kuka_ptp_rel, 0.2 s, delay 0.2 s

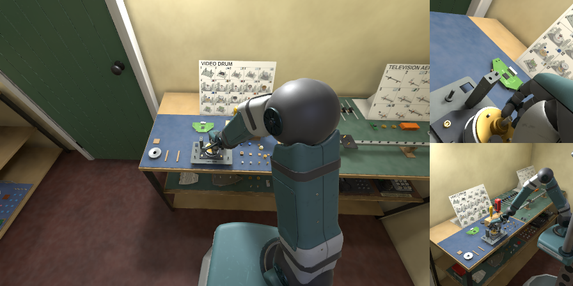R joints -31 27 125 -10 11, 483 283 59, -3 12 -99, 92 38 2, 17, tips 17 25 107, 18 69 108, 6 44 71. Torso joints 571. Base. Head 10 53. Camera 13 186 729, 59 11 -80, 18 -98 0

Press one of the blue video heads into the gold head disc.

PTP_REL {A1 -0.07, A2 -0.87, A3 0.25, A4 0.60, A5 0.06}
GRIP(16.3)
